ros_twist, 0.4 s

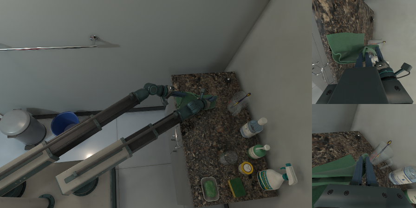R 453 -949 1004, 44 -76 -47, -67 -63 39, 8. L 485 -760 1006, 1 -89 -46, 10 -46 88, 6. Camera -75 -443 2075, 43 -12 -90, -11 -99 7

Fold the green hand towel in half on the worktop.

right_twist: {linear: {x: 0.038, y: 0.002, z: -0.017}, angular: {x: 0.05, y: 0.09, z: -0.15}}
right_gripper: {position: 0.004}
left_twist: {linear: {x: 0.039, y: 0.003, z: -0.017}, angular: {x: 0.07, y: 0.00, z: 0.04}}
left_gripper: {position: 0.007}
